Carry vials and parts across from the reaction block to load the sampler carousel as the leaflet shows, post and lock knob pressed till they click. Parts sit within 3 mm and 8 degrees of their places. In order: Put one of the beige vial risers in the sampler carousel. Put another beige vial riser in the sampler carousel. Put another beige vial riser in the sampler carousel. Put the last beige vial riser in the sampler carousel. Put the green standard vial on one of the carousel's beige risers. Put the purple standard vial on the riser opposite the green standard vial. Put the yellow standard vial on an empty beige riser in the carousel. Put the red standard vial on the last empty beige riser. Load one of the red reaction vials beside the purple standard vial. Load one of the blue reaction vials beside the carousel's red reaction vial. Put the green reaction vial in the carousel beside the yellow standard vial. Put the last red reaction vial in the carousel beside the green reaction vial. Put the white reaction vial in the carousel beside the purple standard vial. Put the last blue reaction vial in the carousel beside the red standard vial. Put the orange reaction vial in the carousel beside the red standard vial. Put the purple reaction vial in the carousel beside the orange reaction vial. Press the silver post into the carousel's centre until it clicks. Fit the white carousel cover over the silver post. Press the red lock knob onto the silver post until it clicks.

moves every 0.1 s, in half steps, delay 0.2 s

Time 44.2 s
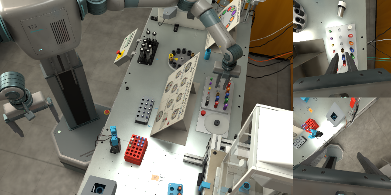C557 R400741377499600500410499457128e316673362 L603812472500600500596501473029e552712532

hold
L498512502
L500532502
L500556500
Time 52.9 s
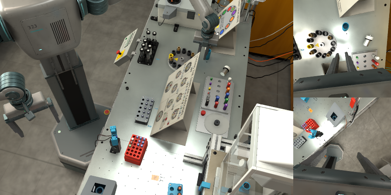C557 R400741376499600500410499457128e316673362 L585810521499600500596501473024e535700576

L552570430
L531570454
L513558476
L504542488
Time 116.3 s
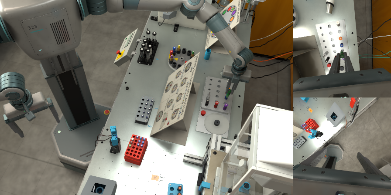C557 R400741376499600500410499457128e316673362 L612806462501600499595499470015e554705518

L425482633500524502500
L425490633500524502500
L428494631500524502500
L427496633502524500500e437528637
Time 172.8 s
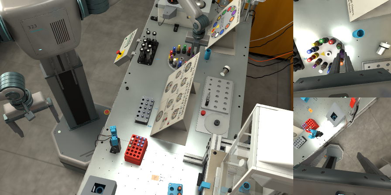C557 R400741376499600500410499457128e316674362 L575823537499600500596501472015e522715590

hold
L497498504500500500515
hold
hold
hold
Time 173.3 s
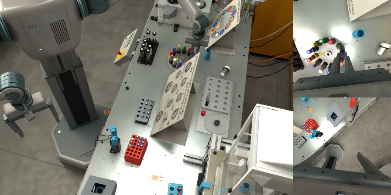C557 R400741376499600500410499457128e316674362 L575824537499600501596501472029e523715590

L496488499e498504502
L496470501e493502507
L501444496e490496511
L508416485e493490509
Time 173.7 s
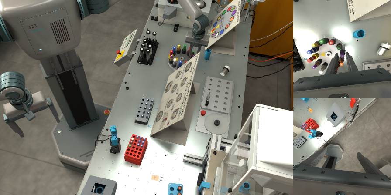C557 R401741376499600500410499457128e316674362 L575823537499600501596501472030e522715590

L521400465e511486491
L535394438e532480470
L548402412e556480443
L560414387e576476417
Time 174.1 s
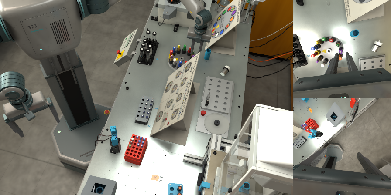C557 R400741377499600500410499457128e316674362 L576812534499600500596501472030e521714592

L564430371e584472400
L559444361e588468385
L548462355
L533476347
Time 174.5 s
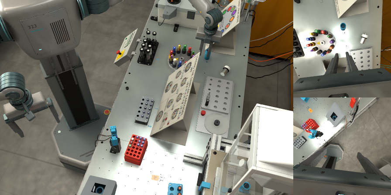C557 R401741376499600500410499457128e316674362 L586799517499600501596501472030e530711582

L517492343
L503506343
L492526350
L485546357
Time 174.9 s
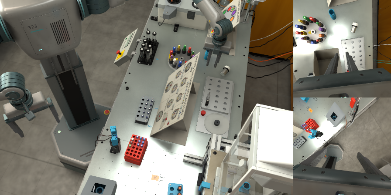C557 R400741376499600500410499457128e316674362 L591796494499600501596502472030e543705563

L482564378
L482570409
L486564442
L490550470
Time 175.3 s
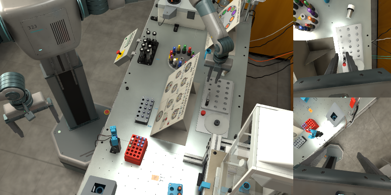C557 R400741376499600500410499457128e316673362 L590802475499600501596502472030e550702542

L492532487
hold
hold
hold
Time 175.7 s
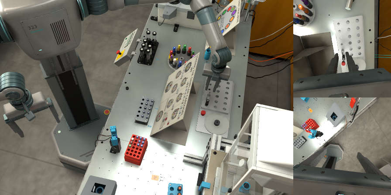C557 R400741376499600500410499457128e316673362 L588811467499600501596501472030e552704533

hold
hold
hold
hold
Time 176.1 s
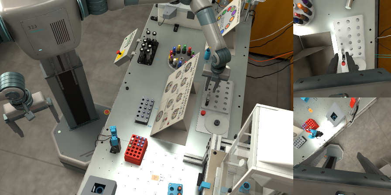C557 R400741376499600500410499457128e316673362 L588812467499600501596501472030e552704533

hold
L498498500
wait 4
L496514499
L496532497
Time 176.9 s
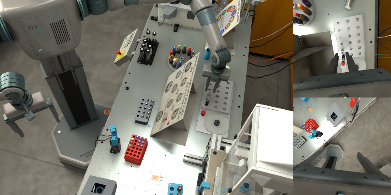C557 R400741376499600500410499457128e316673362 L588812467499600501596501472030e552704533

L496552497
L496564497
L496564497
L496558499
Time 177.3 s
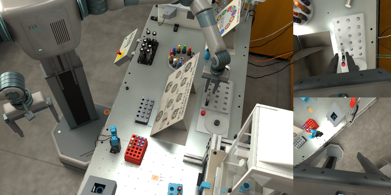C557 R400741377499600500410499457128e316673362 L588816466499600501596501472030e553705531

L496546501
L495532503
L497518504
hold
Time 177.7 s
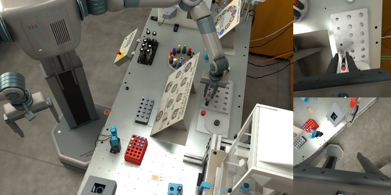C557 R401741376499600500410499457128e316673362 L588826466499600501596501472030e553709526

hold
L498498502500500500470
hold
hold
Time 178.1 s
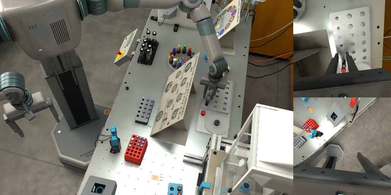C557 R400741376499600500410499457128e316673362 L588828466499600501596501472030e553710525

hold
L496494501
L496482499
L496466499
L496436499
